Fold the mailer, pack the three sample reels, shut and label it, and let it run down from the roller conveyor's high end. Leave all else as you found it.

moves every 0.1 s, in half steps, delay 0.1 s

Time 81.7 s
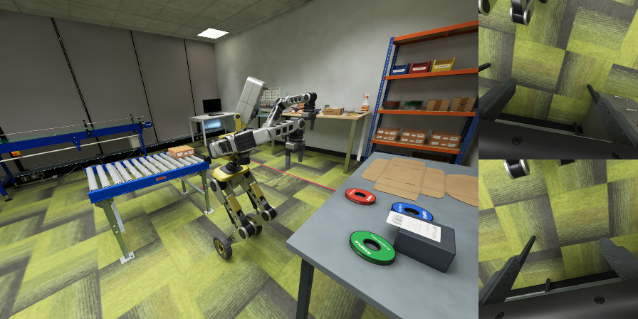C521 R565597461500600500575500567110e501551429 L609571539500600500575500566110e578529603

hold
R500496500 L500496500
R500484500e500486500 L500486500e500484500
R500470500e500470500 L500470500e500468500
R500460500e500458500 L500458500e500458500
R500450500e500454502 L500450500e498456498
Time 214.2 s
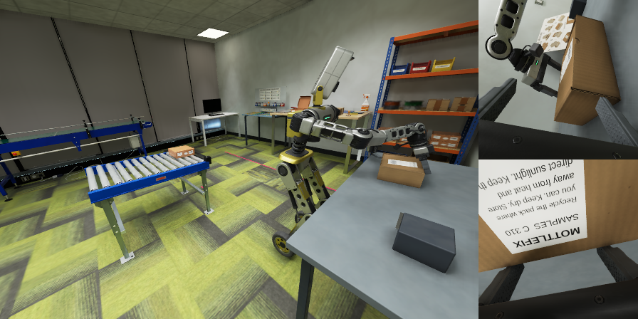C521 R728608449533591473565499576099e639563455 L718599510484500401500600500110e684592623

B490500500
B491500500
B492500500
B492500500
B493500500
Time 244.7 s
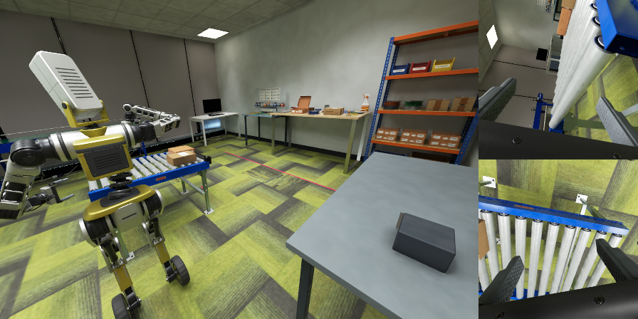C521 R303568553484598507459500409099e376543566 L202634507526506596495600495110e238606408

hold
hold
hold
hold
hold
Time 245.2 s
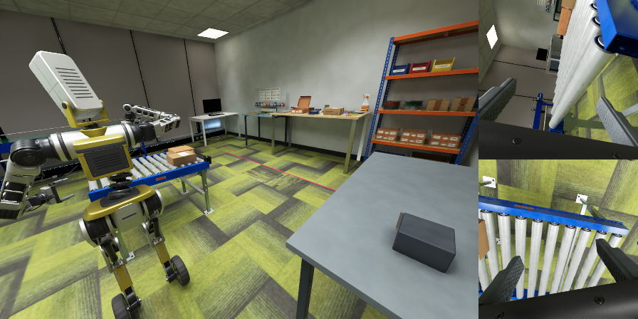C521 R303568553484598507459500409099e376543566 L202634507526506596495600495110e238606408

hold
hold
hold
hold
hold
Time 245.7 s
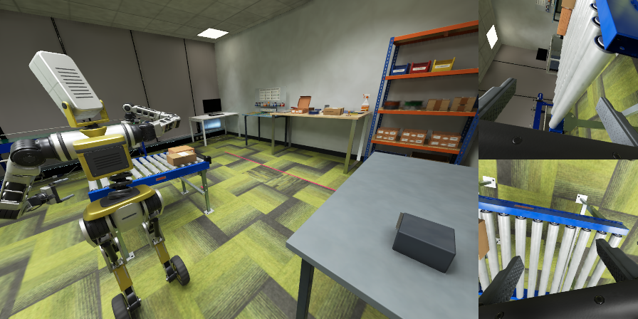C521 R303568553484598507459500409099e376543566 L202634507526506596495600495110e238606408

hold
hold
hold
hold
hold
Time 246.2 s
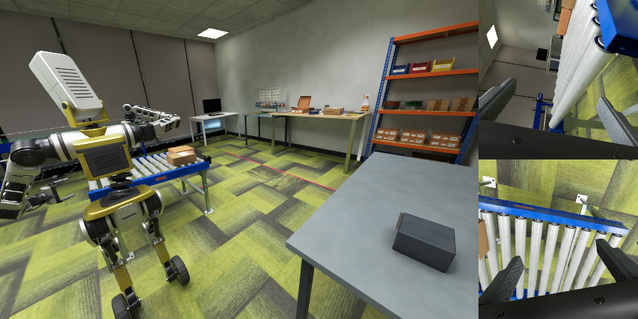C521 R303568553484598507459500409099e376543566 L202634507526506596495600495110e238606408

done
